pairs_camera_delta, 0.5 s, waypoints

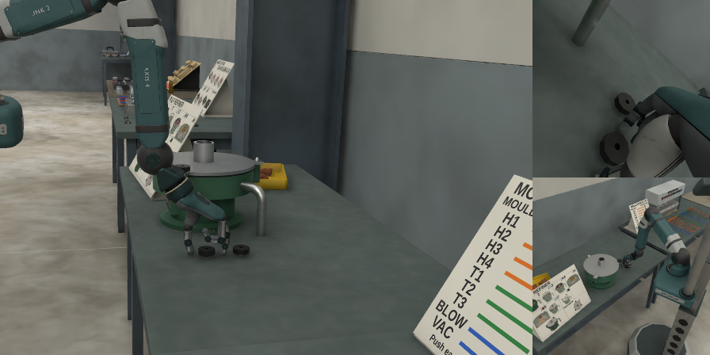R -132 159 1358, -5 97 23, 100 4 5, 36, tips 15 12 124, 15 82 126, 7 43 74. Base. Camera 482, 4 -97 -23

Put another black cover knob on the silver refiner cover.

position x=+0 y=-1 z=-1 grip=-9 thumb thumb_x=+0 thumb_y=+6 thumb_z=+0 index index_x=+0 index_y=-7 index_z=+0 middle middle_x=+0 middle_y=+0 middle_z=+0 | base forward=+0 left=+0 turn_left=+0.0
